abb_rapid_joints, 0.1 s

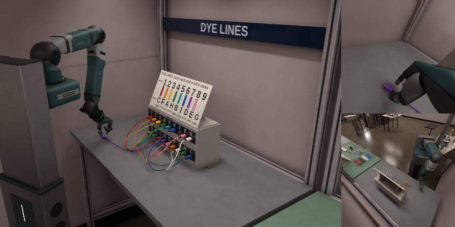R joints -7 76 125 -60 25, 434 72 43, 6 27 -96, 97 -23 0, 13, tips 15 27 125, 15 67 125, 7 44 74. Torso joints 904. Base. Camera -794 -1073 737, 81 47 -34, 50 -87 -1
MoveAbsJ [-6.7,75.7,124.7,-60.0,25.3], vmax, fine, tool0;
g_MoveTo 13.3;
Set_thumb [15.2,27.0,124.7];
Set_index [14.9,66.9,125.3];
Set_middle [6.7,43.7,73.7];
Set_torso [903.5];
Set_base [0.0,0.0,0.0];

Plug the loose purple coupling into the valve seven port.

MoveAbsJ [-6.9,80.0,120.8,-62.0,30.5], vmax, fine, tool0;
g_MoveTo 12.1;
Set_thumb [15.2,29.0,124.7];
Set_index [14.7,66.9,125.2];
Set_middle [6.6,43.7,73.3];
